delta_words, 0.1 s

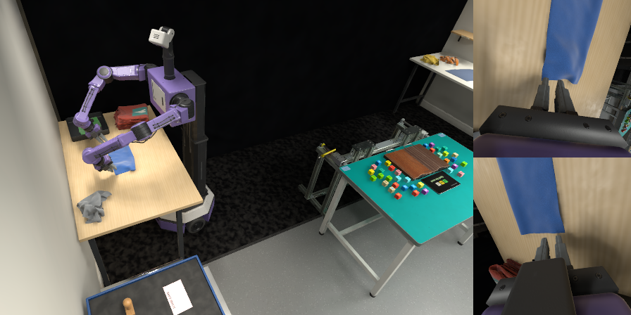R -773 1363 1665, 50 86 10, -78 49 -39, 16. L -641 1360 1406, 32 84 43, 77 -50 39, 16. Base. Camera 2219, 5 65 76, 100 -8 0

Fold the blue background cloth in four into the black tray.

R left 2 up 18 near 1 tipnear 3 tipleft 5 L left 2 up 18 near 1 tipnear 3 tipleft 5
